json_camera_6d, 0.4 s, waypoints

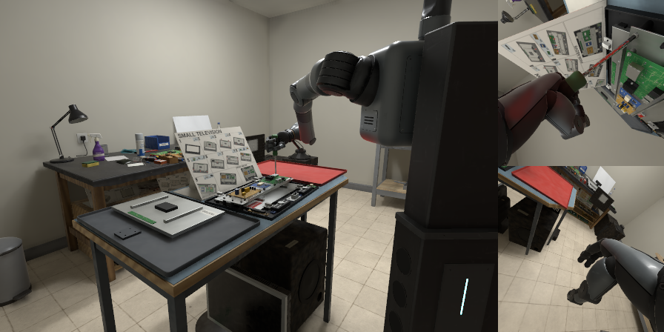R 986 -79 1150, 1 98 22, -53 -18 83, 63, tips 16 7 123, 27 86 125, 6 86 125, -16 86 121. L 100 -75 1230, -32 36 -88, 91 -14 -39, 0, tips 23 -35 95, 24 -40 68, 6 -39 65, -13 -37 59. Base. Camera 370, -1 -98 -22
{"right": {"position": [0.986, -0.079, 1.150], "rotation": [-0.845, 0.127, -0.520, -0.535, -0.176, 0.826], "gripper": 0.063, "thumb": [0.016, 0.007, 0.123], "index": [0.027, 0.086, 0.125], "middle": [0.006, 0.086, 0.125], "ring": [-0.016, 0.086, 0.121]}, "left": {"position": [0.100, -0.075, 1.230], "rotation": [0.264, 0.921, 0.288, 0.911, -0.140, -0.389], "gripper": 0.000, "thumb": [0.023, -0.035, 0.095], "index": [0.024, -0.040, 0.068], "middle": [0.006, -0.039, 0.065], "ring": [-0.013, -0.037, 0.059]}, "base": [0.000, 0.000, 0.000]}

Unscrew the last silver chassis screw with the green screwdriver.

{"right": {"position": [0.986, -0.079, 1.150], "rotation": [-0.848, 0.128, -0.515, -0.530, -0.180, 0.828], "gripper": 0.062, "thumb": [0.017, 0.008, 0.123], "index": [0.027, 0.085, 0.125], "middle": [0.006, 0.087, 0.125], "ring": [-0.016, 0.086, 0.121]}, "left": {"position": [0.100, -0.074, 1.228], "rotation": [0.263, 0.924, 0.278, 0.910, -0.142, -0.389], "gripper": 0.000, "thumb": [0.023, -0.036, 0.094], "index": [0.024, -0.041, 0.066], "middle": [0.006, -0.043, 0.064], "ring": [-0.013, -0.038, 0.059]}, "base": [0.000, 0.000, 0.000]}
